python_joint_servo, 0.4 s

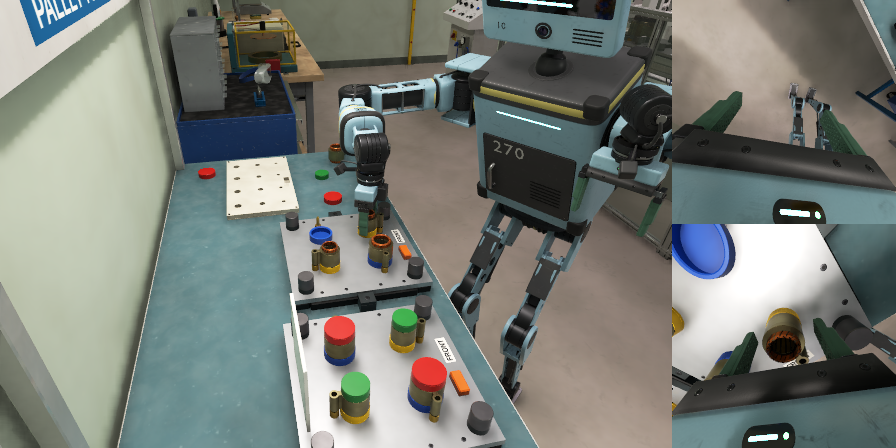R joints 108 39 -88 97 -93 89 -62, 518 -193 947, 0 0 -100, -87 -49 0, 78. L joints -5 123 46 123 121 -85 52, 373 294 1127, 0 0 -100, 0 -100 0, 110. Torso joints 444. Base. Camera 1248 476 1589, -57 -62 -55, -73 68 0
right.servo_j([1.882, 0.677, -1.539, 1.685, -1.631, 1.562, -1.080])
right.gripper.move(0.078)
left.servo_j([-0.094, 2.146, 0.796, 2.146, 2.117, -1.483, 0.904])
left.gripper.move(0.110)
torso.move(0.444)
base.move(0.000, 0.000, 0.000)

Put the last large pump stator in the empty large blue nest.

right.servo_j([1.919, 0.679, -1.516, 1.691, -1.597, 1.605, -1.076])
